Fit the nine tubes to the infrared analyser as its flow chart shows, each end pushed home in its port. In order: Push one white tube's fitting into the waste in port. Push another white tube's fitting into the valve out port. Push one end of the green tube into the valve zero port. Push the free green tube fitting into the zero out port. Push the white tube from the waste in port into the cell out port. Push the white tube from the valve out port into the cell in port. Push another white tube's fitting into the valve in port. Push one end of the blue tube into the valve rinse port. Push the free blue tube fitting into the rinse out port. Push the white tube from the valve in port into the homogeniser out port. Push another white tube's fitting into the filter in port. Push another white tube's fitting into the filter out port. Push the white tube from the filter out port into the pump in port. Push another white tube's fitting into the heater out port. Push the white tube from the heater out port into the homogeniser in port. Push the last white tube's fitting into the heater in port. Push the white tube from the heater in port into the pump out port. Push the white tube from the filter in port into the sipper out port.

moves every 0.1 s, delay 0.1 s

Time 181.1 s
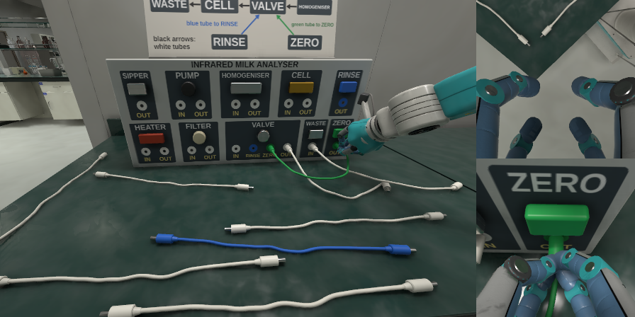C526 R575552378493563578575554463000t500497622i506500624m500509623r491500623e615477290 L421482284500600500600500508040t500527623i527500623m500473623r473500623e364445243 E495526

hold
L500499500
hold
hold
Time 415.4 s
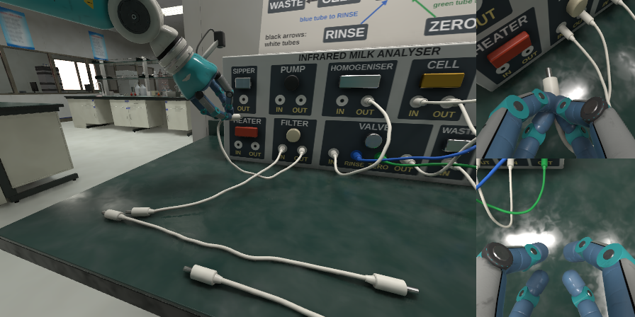C519 R618491285519582554549540423022t500482623i518500623m500518623r482500623e639452190 L495510358560571536579450466000t500503622i507500623m500490622r491500622e397458312 E519519

Lt500485489i476500482m500523484r522500484
Lt500484489i475500481m500524483r523500483
Lt500483488i474500480m500525482r524500482
Li473500478m500526481r525500481
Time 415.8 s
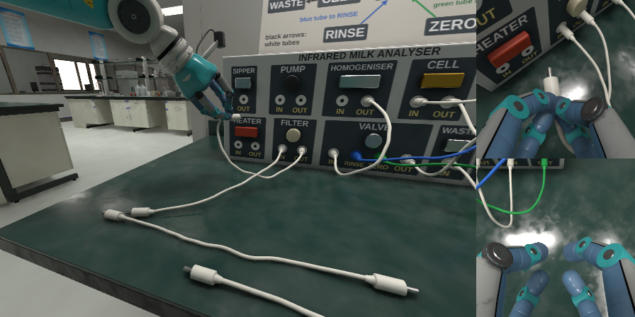C519 R618491285519582554549540423022t500482623i518500623m500518623r482500623e639452190 L495510358560571536580450466000t500503622i507500623m500490622r491500622e397458312 E519519

Lt500482487i472500477m500526480r526500480
Lt500482486i471500476m500527479r527500479
Lt500481486i470500475m500528478r528500478
Lt500481485i469500474m500529477r529500477
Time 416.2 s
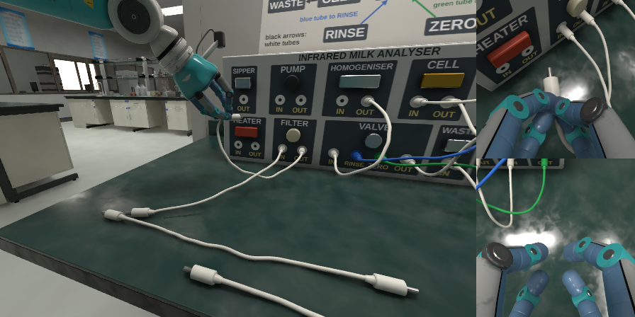C519 R618491285519582554549540423022t500482623i518500623m500518623r482500623e639452190 L495510358560571536580450466000t500502621i507500623m500490622r491500622e397458312 E519519

hold
hold
hold
hold
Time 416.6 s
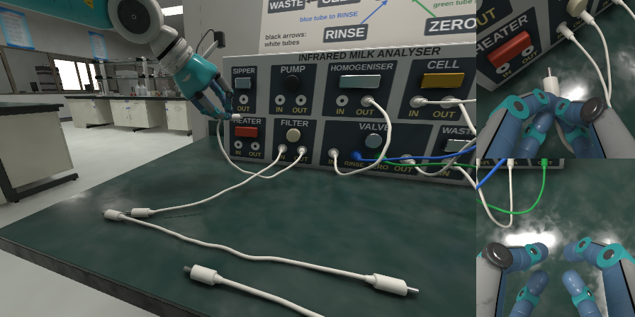C519 R618491285519582554549540423022t500482623i518500623m500518623r482500623e639452190 L495510358560571536580450466000t500502621i506500623m500490622r491500622e397458312 E519519

hold
hold
hold
hold
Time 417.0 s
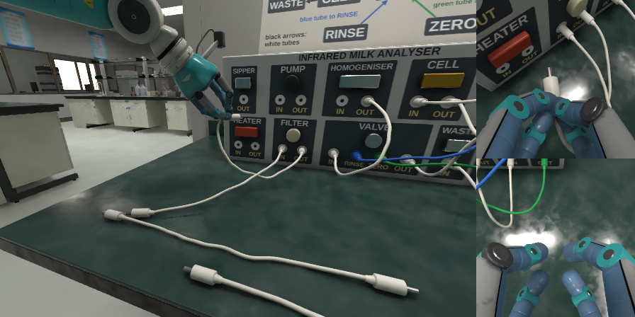C519 R618491285519582554549540423022t500482623i518500623m500518623r482500623e639452190 L495510358560571536580450466000t500502621i506500623m500490622r491500622e397458312 E519519

hold
hold
hold
hold
